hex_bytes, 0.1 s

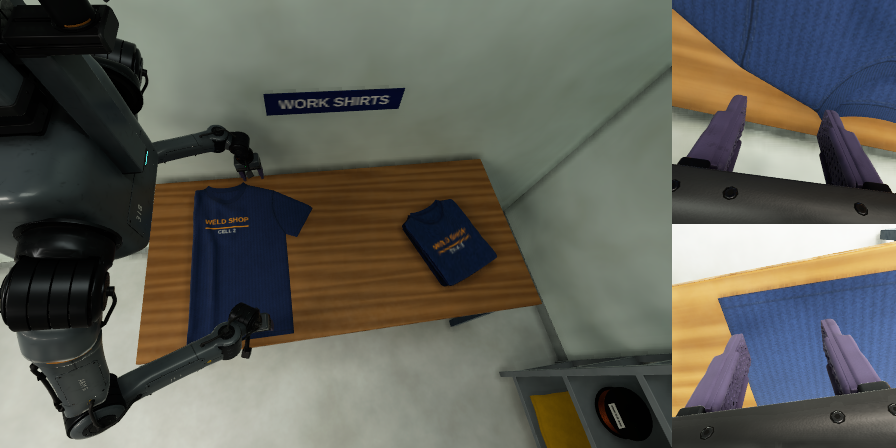R -167 1140 159, 9 100 1, -99 9 -14, 62. L -262 1140 776, 9 100 1, -98 9 -15, 62. Base. Camera 1271, 7 89 44, 100 -8 0

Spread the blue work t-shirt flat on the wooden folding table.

7FE80886B7E07FC80156880880A8657E07FF800563800800800
